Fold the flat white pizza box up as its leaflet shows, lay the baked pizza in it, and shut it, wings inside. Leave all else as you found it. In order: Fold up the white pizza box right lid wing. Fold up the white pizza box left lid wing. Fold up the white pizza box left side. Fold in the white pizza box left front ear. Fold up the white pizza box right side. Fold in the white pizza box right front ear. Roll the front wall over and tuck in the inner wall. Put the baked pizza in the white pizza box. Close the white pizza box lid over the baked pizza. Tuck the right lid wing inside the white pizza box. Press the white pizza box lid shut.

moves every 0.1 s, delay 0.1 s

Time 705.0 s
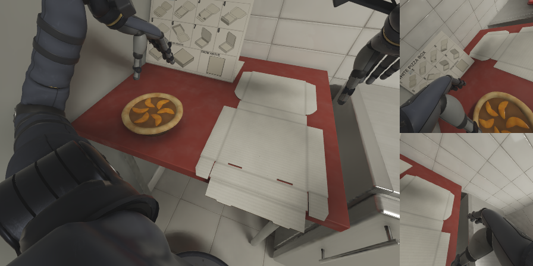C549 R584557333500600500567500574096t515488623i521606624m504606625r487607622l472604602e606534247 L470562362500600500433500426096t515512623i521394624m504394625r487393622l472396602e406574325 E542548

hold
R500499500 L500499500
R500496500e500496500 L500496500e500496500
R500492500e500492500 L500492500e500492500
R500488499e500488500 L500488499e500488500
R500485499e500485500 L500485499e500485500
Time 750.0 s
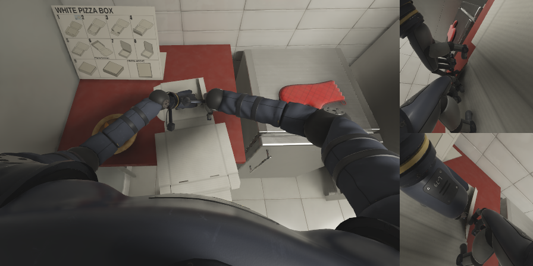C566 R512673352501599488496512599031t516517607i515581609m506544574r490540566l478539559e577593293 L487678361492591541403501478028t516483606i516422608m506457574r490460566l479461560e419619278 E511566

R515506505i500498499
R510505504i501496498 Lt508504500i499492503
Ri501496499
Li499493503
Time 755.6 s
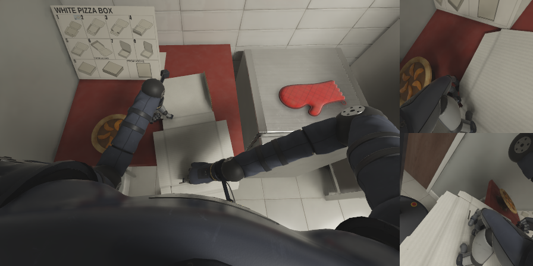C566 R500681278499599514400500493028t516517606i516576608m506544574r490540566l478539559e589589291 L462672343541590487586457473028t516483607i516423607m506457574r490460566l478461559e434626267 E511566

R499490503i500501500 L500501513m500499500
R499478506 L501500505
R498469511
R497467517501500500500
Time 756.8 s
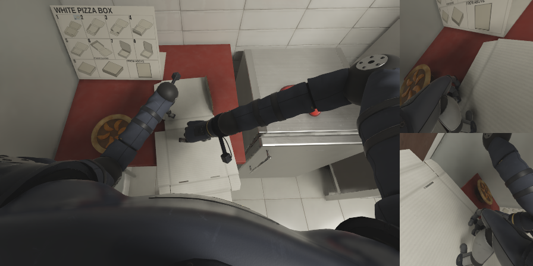C566 R496665319497596527400500490028t516517607i516576608m506544574r490540566l478539559e579564305 L461676346519598493593480468028t516483607i516423608m506456574r490460566l478461559e434624272 E511566

R495500552506499500500
R496500552506500500500
R496500551506500501500 L499500500
R495502549506499501500e472502503
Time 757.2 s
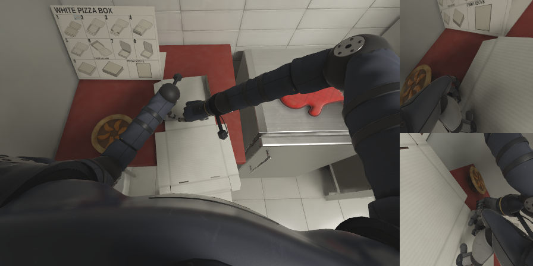C566 R494665342496594535401500489028t516517607i516576608m506544574r490540566l478539559e567559308 L461676346519598493593480468028t516483607i516423608m506456574r490460566l478461559e434624272 E511566

R491509545505499500500e469514500 L500500500
R487518538504500500500e468527496
R484523527e469535492
R484525516e474537488 Lt499500499
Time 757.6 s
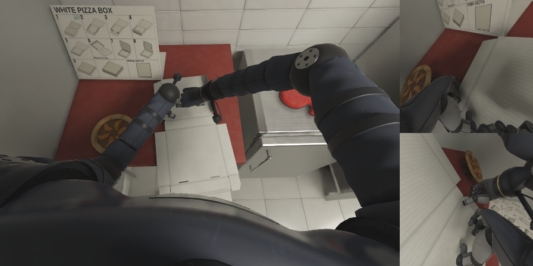C566 R489671359496592540401500488028t516517607i516576608m506544574r490540566l478539559e553568306 L461676346519598493593480468028t516483607i516423608m506456574r490460566l478461559e434624272 E511566

R488523506501500500500e481533487
R492520501e488528488
R497519499i500502501
R500521498 Lt500501500i500501498
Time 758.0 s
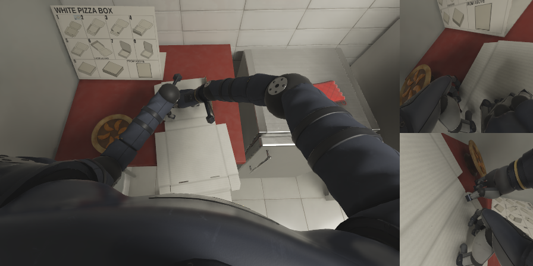C566 R485678361496591541401500489026t515518606i517574606m506544574r490540566l478539559e547579303 L461677347519598493593480468029t515482606i516421609m506456574r490460566l478461559e434624273 E511566

R500519498i499504503
Li500505497
Rt502498501i499504504 Li500506497
L499498503501500501500i500506497
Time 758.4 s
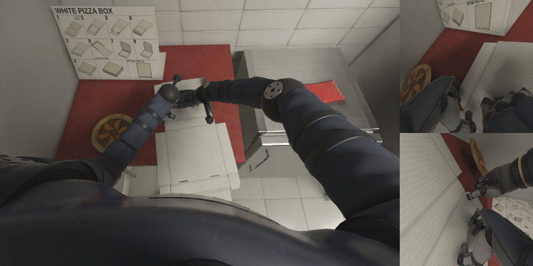C566 R485678362496591541401501489026t515518606i517575605m506544574r490540566l478539559e546580303 L461677347519598493593479468030t515483607i516420609m506456574r490460566l478461559e434624274 E511566

Rt503497501 L500498503i500507497
Ri499505505 Li500507496
L500497504500501500500i500507496
R500517498t504497502i499506506 L502495504498504495500i501508496
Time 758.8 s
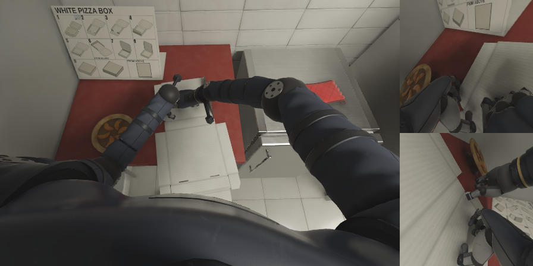C566 R485678362496591541401501489026t515518606i517575605m506544574r490540566l478539559e546580303 L461677347519598493592479467029t515483607i516421608m506456574r490460566l478461559e433624273 E511566

R500515498t504497502i499507506 L505492504496508490500
Ri498508506 L507490503495513488500
Rt504497501 L508489503494518489500i501509496
Ri498510505 L509490502495523492500i501511496
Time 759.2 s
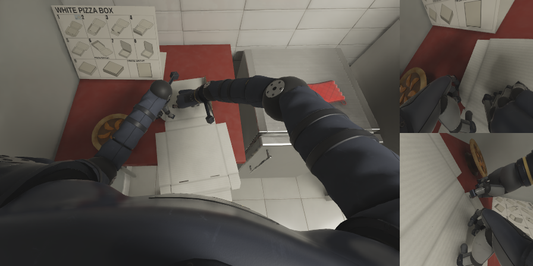C566 R485678362496591541401501489027t515517607i517574606m506544574r490540566l478539559e547579304 L463674346532593481581463455030t515483607i515419608m506456574r490460566l478461559e430624273 E511566

Rt504497501i498511505 L510492502497527494500i501512496
Ri498512506 L511495502499529497500i502513496
L512497502501530499500
Rt505497501i498513506 L513501502504529501500i501512497
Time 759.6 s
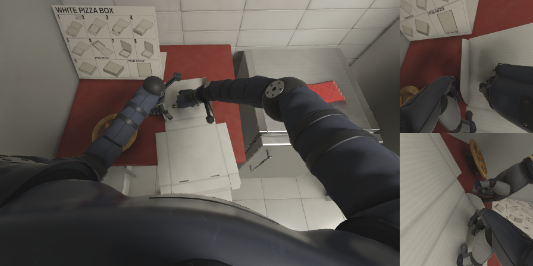C566 R485678362496591541401501488027t515517607i517573607m506544574r490540566l478539559e547579304 L464672345525591467557459429029t515483607i516421606m506456574r490460566l478461559e424621275 E511566

R501516499i498514506 L514504502508527503500
Ri497515506 L515506501512523505500e488497494
R500516499i497516506e498516492 L515509500514517505500i501510498
Ri497516505e498516492 L513512500513511505500
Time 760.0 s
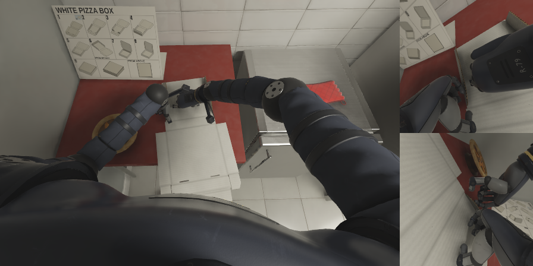C566 R485678362495591541401500488027t515517607i516574607m506544574r490540566l478539559e547580303 L467673345509597477535476409025t515483607i517430604m506456574r490460566l478461559e418620273 E511566

Ri497517505 L510514500510506504500i499502501
Rt505497501 L509514502507503502500i499500502
L507515502505502501500i499497503
Rt505496501i498515505 L505512502i498496503
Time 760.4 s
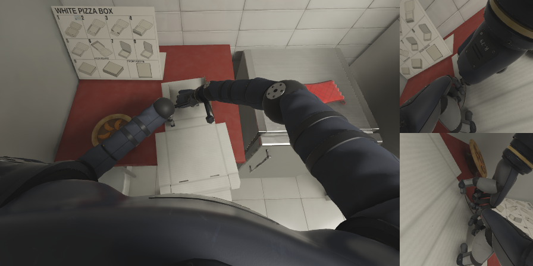C566 R485678363495591541401500488027t516518607i516576607m506544574r490540566l478539559e547581303 L469677346503599489531488406024t515483607i517432605m506456574r490460566l478461559e418621270 E511566

Li498494504
L502509502i498492504
Rt505495500 L502508502i497491505
L499503502496501499500i497489505
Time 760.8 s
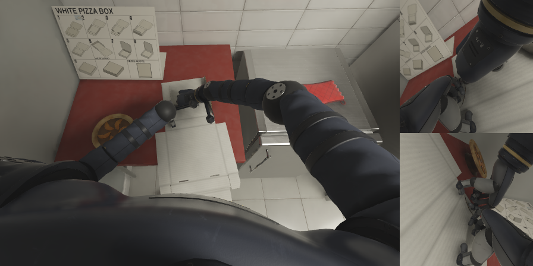C566 R485678363495591541401500488027t516518607i516577607m506544574r490540566l478539559e547581303 L469677346503600492531491405025t515483607i517430605m506456574r490460566l478461559e419622269 E511566

L496498502495501499500i497488505
Rt505495500 L491494503i497489504
Rt505495500 L488493502497500499500i498492502
L486495500497500499500
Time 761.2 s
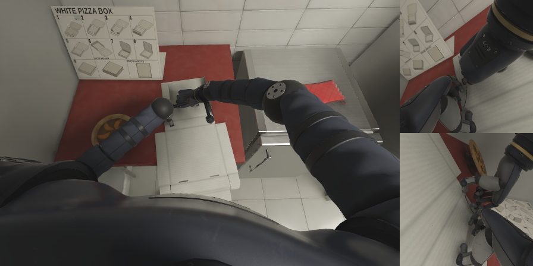C566 R485678362495591541401500488028t516518606i516578607m506544574r490540566l478539559e547581303 L467674345504599488530488405030t515483607i515420609m506456574r490460566l478461559e415621269 E511566

Rt505494500 L484499500i499498500
Ri498513505 L484503500i499500500
L486505501i500502499
L491504502i501505498
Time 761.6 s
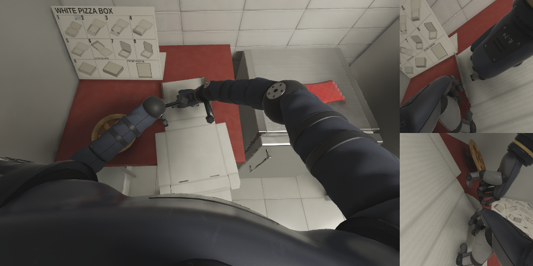C566 R485678362495591541401500488029t516517606i516578607m506544574r490540566l478539559e547581303 L461673344504599487530486406031t515483607i515418609m506456574r490460566l478461559e411619267 E511566

Ri498512505 L496503502i501505498
hold
hold
hold
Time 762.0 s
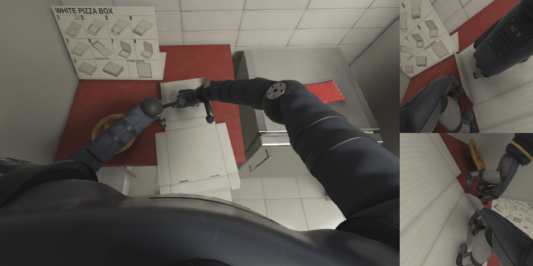C566 R485678362495591541401500488029t516517607i516578607m506544574r490540566l478539559e547581303 L460674343504599487530486406028t515483607i516423607m506456574r490460566l478461559e410619267 E511566

Rt504494500
L499503504
Ri498511505 L499504506
L499504506
hold
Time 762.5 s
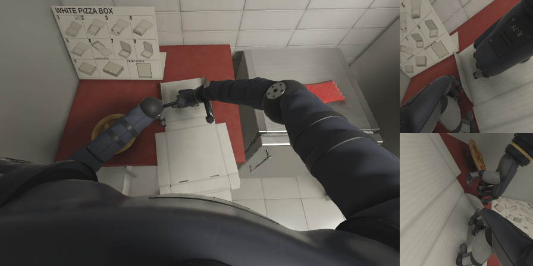C566 R485678362495591541401500488029t516517607i516577607m506544574r490540566l478539559e547581303 L460674344504599487530486406028t515483607i516423607m506456574r490460566l478461559e411619267 E511566

hold
R501514497
R502503496
R504489496t503496500e518483509
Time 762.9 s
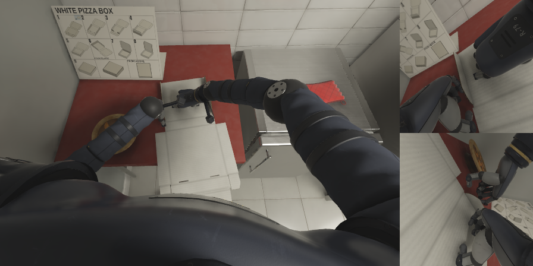C566 R486677361495591541401500488033t519514607i515580610m506544574r490540566l478539559e549579303 L460674344504599486530486406028t515483607i516423607m506456574r490460566l478461559e411619267 E511566

R508474495t499500500i499505502e528471512
R516462495500502500500t497509499i502486496m500500498r500500498l501500499e534461513
R524462489497508501500t498516497i504477493m500500497r500500497l501500497e535458511
R530467486493514503500t499521495i504475490m500500497 L501500499
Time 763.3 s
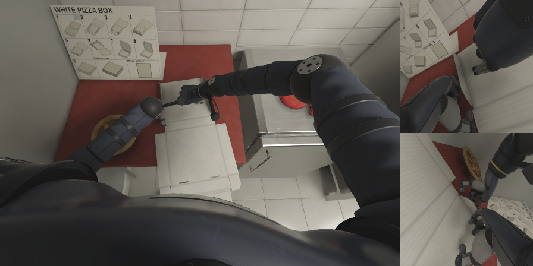C566 R492664358497592539400500493023t517521607i516574608m506544572r490540564l479539558e562564307 L460675343505599486530485406028t515483607i516423607m506456574r490460566l478461559e411619266 E511566

R533475487490519504500t499496500i500503499m500500502r500500502l500500501 L504503504500501500500
R533482489489523504500m500500502r500500502 L507505509500502500500
R533486488488524503500m500500502r500500502 L510505510500503500500
R533485487488524503500m500500501l500500501 L512503508500504500500
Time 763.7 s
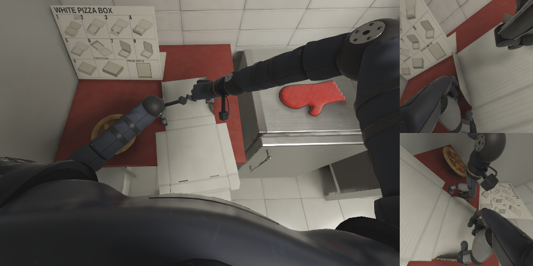C566 R506655352502597525403495525026t516518607i516576607m506544573r490540566l479539559e575550307 L462676346504599486528485405028t515483607i516423607m506456574r490460566l478461559e414619268 E511566

R533485486488523503500 L513501506500505500500
R532486486489523504500 L514500507501506500500
R530488486490524504500 L515500507500506500500
R527490484491525503500e525488490 L513498507500505500500
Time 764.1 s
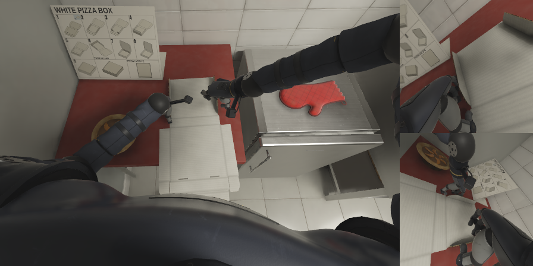C566 R520649345502600508419497558028t516517607i516577607m506544574r490540566l479539559e585541305 L468676349503599486520485403028t515483607i516423607m506456574r490460566l478461559e417620272 E511566

R521493481494525502500e526497489 L504488504500503500500e497496508
R516496479496526502500e529511487 L496477500
R511498477497526501500e532525485 L493467497501501500500
R509499477498526500500e528533484 L496463492
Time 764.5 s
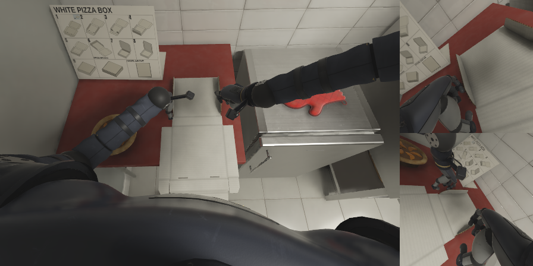C566 R527646336500600501446499584028t516517607i516577607m506544574r490540566l479539559e598545299 L468667350502599486517486402028t515483607i516423607m506456574r490460566l478461559e414618274 E511566

R508500477500526500500e522538484 L497465480502503500500
R508501477500527500500e516536486 L498471467504505500500
R507500477500527499500e505527493 L497476460506506501500
R505500478500525499500e498520498 L497479456506506501500
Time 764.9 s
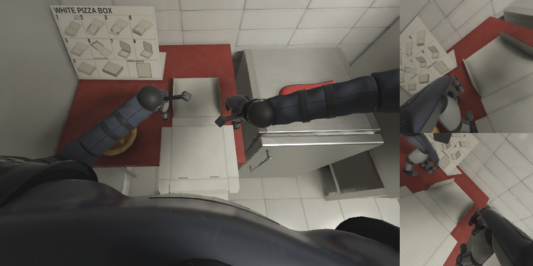C566 R530646328500600500479500598028t516517607i516577607m506544574r490540566l479539559e605556293 L467655340502600491512491401028t515483607i516423607m506456574r490460566l478461559e408616270 E511566

R502500487501515499500 L498480454505506501500
R501500496 L499481457505506500500
R501500500500501500500 L500488473503504500500
hold
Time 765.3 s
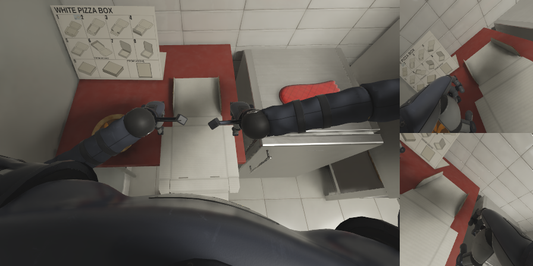C566 R531646323500600501497499600028t516517607i516577607m506544574r490540566l479539559e605562293 L467647323501600499503499400028t515483607i516423607m506456574r490460566l478461559e399613259 E511566

R500501501 L500500500
hold
hold
hold
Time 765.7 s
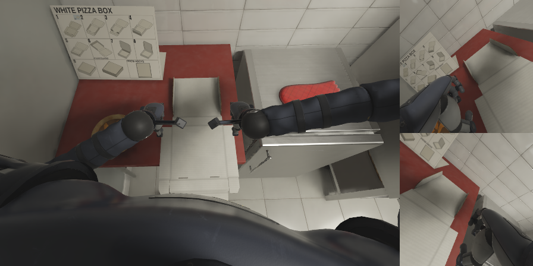C566 R531646323500600500497500600028t516517607i516577607m506544574r490540566l479539559e604562293 L466646322500600499503499400028t515483607i516423607m506456574r490460566l478461559e397612257 E511566

R500499499 L500500498
R500499498 L501499497
R500499498 L501499497
hold
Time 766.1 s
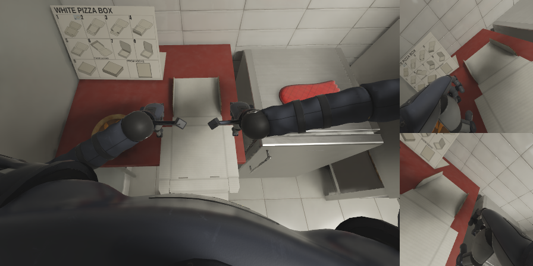C566 R531646323500600500497500600028t516517607i516577607m506544574r490540566l479539559e604562293 L466646321500600499503499400028t515483607i516423607m506456574r490460566l478461559e397612257 E511566

hold
hold
B500500502
B500500507
B500500515
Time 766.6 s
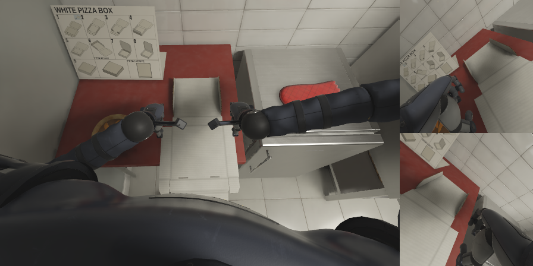C566 R531646322500600500497500600028t516517607i516577607m506544574r490540566l479539559e604562293 L466646321500600499503499400028t515483607i516423607m506456574r490460566l478461559e397612257 E511566

B500500523
R498500500 L499500500 B500500531
B500500538
L499500500 B500500545
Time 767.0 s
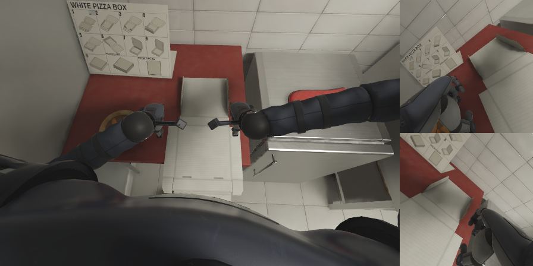C566 R531646322500600500497500600028t516517607i516577607m506544574r490540566l479539559e605562291 L466646321500600499503499400028t515483607i516423607m506456574r490460566l478461559e398612258 E511566

B500500551
L499500499 B500500558
R499500500500499500500 B500500563
B500500568
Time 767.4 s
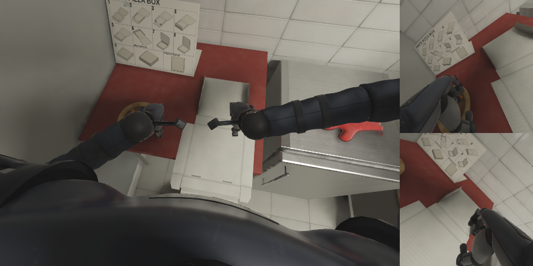C566 R531646322500600500497500600028t516517607i516577607m506544574r490540566l479539559e604562293 L466646321500600499503499400028t515483607i516423607m506456574r490460566l478461559e397612257 E511566

B500500573
B500500577
B500500580
B500500582
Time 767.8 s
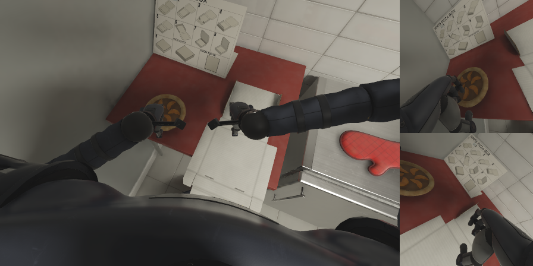C566 R531646323500600500496500600028t516517607i516577607m506544574r490540566l479539559e604562293 L466646321500600499503499400028t515483607i516423607m506456574r490460566l478461559e397612257 E511566

B500500584
L499500500500499500500 B500500585
B500500585
B500500585
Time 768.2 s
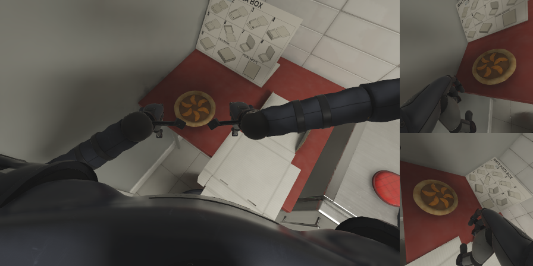C566 R531646323500600500496500600028t516517607i516577607m506544574r490540566l479539559e604562293 L466646321500600499504499400028t515483607i516423607m506456574r490460566l478461559e397612257 E511566

B500500584
B500500582
B500500579
B500500575
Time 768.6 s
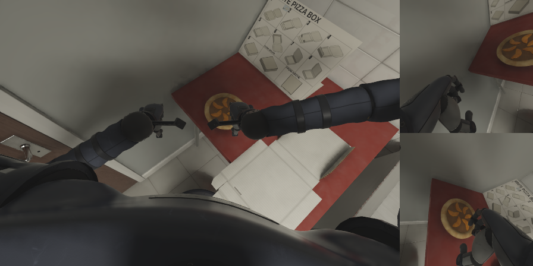C566 R531646323500600500496500600028t516517607i516577607m506544574r490540566l479539559e604562293 L466646321500600499504499400028t515483607i516423607m506456574r490460566l478461559e397612257 E511566

B500500571
B500500566
L501499499 B500500561
B500500556
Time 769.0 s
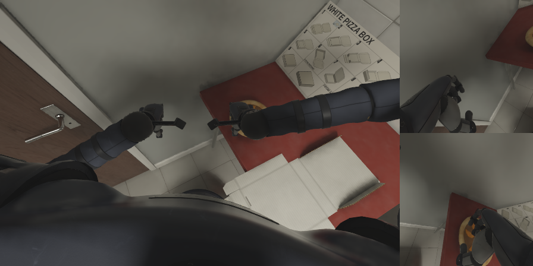C566 R531646323500600500496500600028t516517607i516577607m506544574r490540566l479539559e604562293 L466646321500600499504499400028t515483607i516423607m506456574r490460566l478461559e397612257 E511566

L501500500 B500500549
B500500542
R501500499 B500500535
B500500528
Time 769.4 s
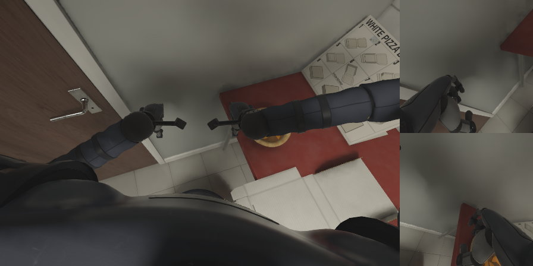C566 R531646323500600500496500600028t516517607i516577607m506544574r490540566l479539559e605562292 L466646321500600499504499400028t515483607i516423607m506456574r490460566l478461559e398612258 E511566

L501500500 B500500520
B500500512
R502500500500501500500 L501500500500501500500 B499500505
B494500501
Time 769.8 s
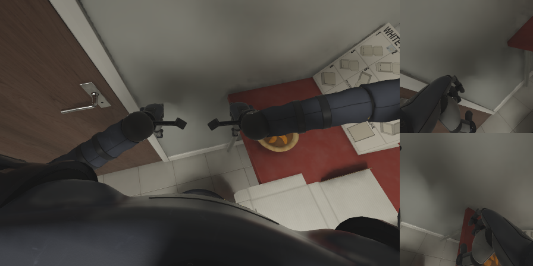C566 R531646322500600500497500600028t516517607i516577607m506544574r490540566l479539559e605562293 L467646321500600499503499400028t515483607i516423607m506456574r490460566l478461559e397612257 E511566

B484500499
B472500499
B462500499
R498497495 B453500500
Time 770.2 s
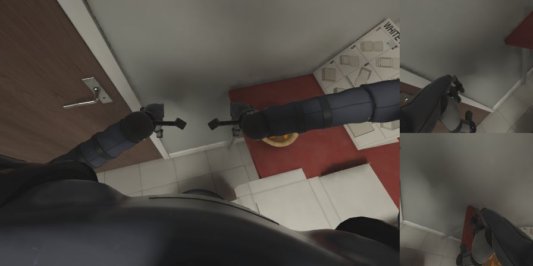C567 R531646322500600500497500600028t516517607i516577607m506544574r490540566l479539559e604562292 L466646320500600499503499400028t515483607i516423607m506456574r490460566l478461559e397612256 E511566

R499498497 B445500500
L500499499 B439500500
B435500500
B433500500
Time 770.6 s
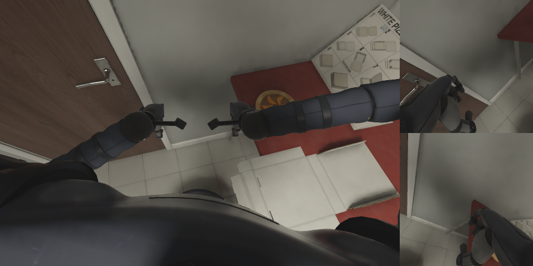C567 R531646322500600500497500600028t516517607i516577607m506544574r490540566l479539559e604562292 L466646321500600499503499400028t515483607i516423607m506456574r490460566l478461559e397612256 E511566

B432500500
B433500500
B436500500
B442500500
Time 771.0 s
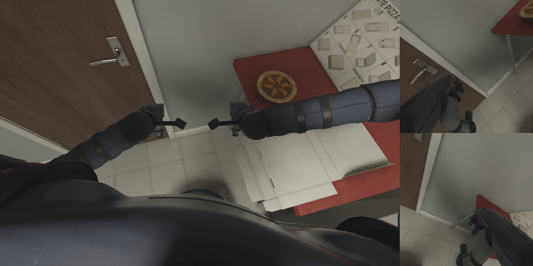C566 R531646323500600500497500600028t516517607i516577607m506544574r490540566l479539559e605562294 L467646321500600499503499400028t515483607i516423607m506456574r490460566l478461559e397612258 E511566

B449500500
B457500500
B466500500
B477500500
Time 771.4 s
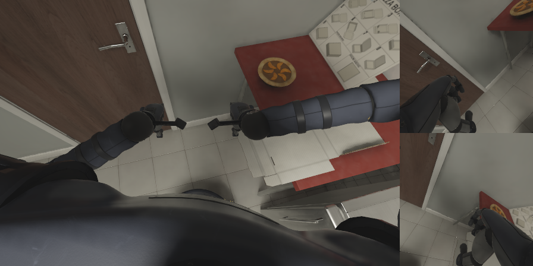C566 R531646323500600501497499600028t516517607i516577607m506544574r490540566l479539559e605562294 L467646321501600500503500400028t515483607i516423607m506456574r490460566l478461559e397612258 E511566

B488500500
B496500497
B500500489
B501500477
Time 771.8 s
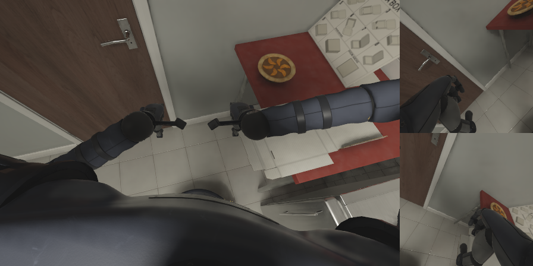C566 R531646322500600500497500600028t516517607i516577607m506544574r490540566l479539559e605562294 L467646321501600499503499400028t515483607i516423607m506456574r490460566l478461559e397612257 E511566

L501500500 B501500465
R502499498 B500500455
L502499499 B500500446
B500500437
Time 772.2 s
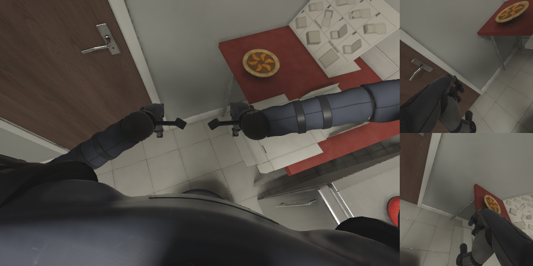C566 R531646322500600500497500600028t516517607i516577607m506544574r490540566l479539559e605562293 L467646321501600499503499400028t515483607i516423607m506456574r490460566l478461559e397612257 E511566

L501500500 B500500430
B500500425
R501500499 B500500422
B500500420
